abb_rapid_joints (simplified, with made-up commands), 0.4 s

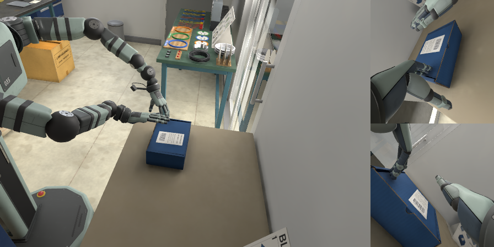R joints 72 9 72 81 1 81 -70, 612 6 937, 56 -11 -82, 81 -12 57, 25, tips 47 87 62, 22 121 81, 4 129 86, -14 122 82. L joints 94 23 42 59 7 -27 -75, 631 144 909, -5 -6 -100, -64 76 -2, 81, tips 12 10 103, 18 -88 104, 3 -89 105, -11 -90 102. Torso joints 818. Base. Camera 607 -808 1628, 13 77 -62, 99 -10 9
T_ROB_R: MoveAbsJ [71.8,9.1,72.0,81.3,0.8,81.4,-69.9], v10, fine, tool0;
T_ROB_R: g_MoveTo 25.1;
T_ROB_R: Set_thumb [46.7,87.3,62.5];
T_ROB_R: Set_index [22.3,120.9,81.2];
T_ROB_R: Set_middle [3.6,129.0,85.6];
T_ROB_R: Set_ring [-14.4,121.8,82.1];
T_ROB_L: MoveAbsJ [94.1,22.7,42.1,59.0,7.0,-26.7,-74.9], v10, fine, tool0;
T_ROB_L: g_MoveTo 80.6;
T_ROB_L: Set_thumb [12.5,10.3,103.2];
T_ROB_L: Set_index [18.0,-88.5,104.5];
T_ROB_L: Set_middle [3.1,-89.4,105.1];
T_ROB_L: Set_ring [-10.7,-90.3,102.0];
Set_torso [818.1];
Set_base [0.0,0.0,0.0];

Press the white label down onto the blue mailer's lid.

T_ROB_R: MoveAbsJ [62.2,9.5,97.2,69.5,16.7,63.9,-82.5], v300, fine, tool0;
T_ROB_R: g_MoveTo 24.8;
T_ROB_R: Set_thumb [47.0,87.7,62.7];
T_ROB_R: Set_middle [3.6,128.9,85.2];
T_ROB_R: Set_ring [-14.4,121.9,82.0];
T_ROB_L: MoveAbsJ [93.5,22.3,42.0,58.2,7.2,-27.2,-74.8], v10, fine, tool0;
T_ROB_L: g_MoveTo 80.3;
T_ROB_L: Set_thumb [12.6,9.6,103.7];
T_ROB_L: Set_index [18.1,-88.7,104.0];
T_ROB_L: Set_middle [3.0,-87.1,105.9];
T_ROB_L: Set_ring [-11.0,-90.3,102.1];
Set_torso [819.9];
Set_base [0.0,-0.1,0.0];
